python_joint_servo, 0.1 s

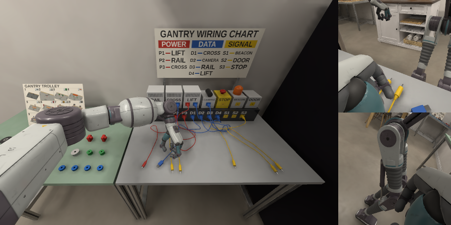R joints 77 138 -121 134 121 -48 -131, -24 -471 12, -4 0 -100, 2 100 0, 12, tips 24 36 133, 26 81 136, 8 54 93. L joints 99 23 -95 81 123 -92 -67, 578 6 39, -35 31 -88, 68 73 -1, 16, tips 24 -31 133, 26 -82 135, 9 -54 93. Torso joints 478. Base. Head 0 37. Camera 204 0 605, 80 0 -60, 0 -100 0
right.servo_j([1.348, 2.403, -2.111, 2.331, 2.118, -0.841, -2.282])
right.gripper.move(0.012)
right.move_thumb(0.024, 0.036, 0.133)
right.move_index(0.026, 0.081, 0.136)
right.move_middle(0.008, 0.054, 0.093)
left.servo_j([1.736, 0.397, -1.659, 1.413, 2.141, -1.600, -1.177])
left.gripper.move(0.016)
left.move_thumb(0.024, -0.031, 0.133)
left.move_index(0.026, -0.082, 0.135)
left.move_middle(0.009, -0.054, 0.093)
torso.move(0.478)
base.move(0.000, 0.000, 0.000)
head.move(0.000, 0.647)

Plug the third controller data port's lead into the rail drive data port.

right.servo_j([1.347, 2.404, -2.111, 2.333, 2.117, -0.841, -2.282])
right.gripper.move(0.011)
right.move_thumb(0.024, 0.035, 0.133)
right.move_index(0.026, 0.080, 0.135)
right.move_middle(0.008, 0.055, 0.093)
left.servo_j([1.734, 0.412, -1.659, 1.434, 2.136, -1.594, -1.174])
left.gripper.move(0.015)
left.move_thumb(0.024, -0.030, 0.133)
left.move_index(0.026, -0.083, 0.135)
left.move_middle(0.009, -0.055, 0.093)
head.move(-0.003, 0.647)
